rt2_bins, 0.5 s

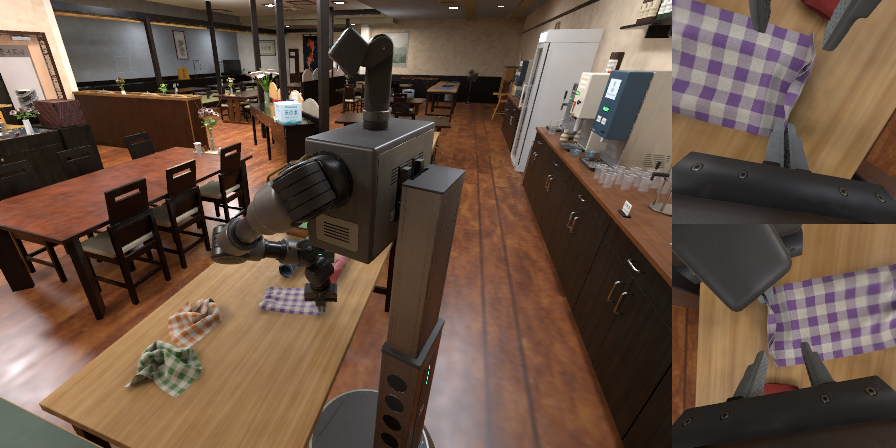R 297 -89 75, -15 24 -96, 85 53 0, 46. L 232 -13 24, 15 -25 -96, -85 -53 0, 4. Base. Camera -329 749 841, 49 -75 -45, -83 -55 0

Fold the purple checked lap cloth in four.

0 100 110 109 123 126 125 152 128 128 128 128 128 128 243 128 128 128
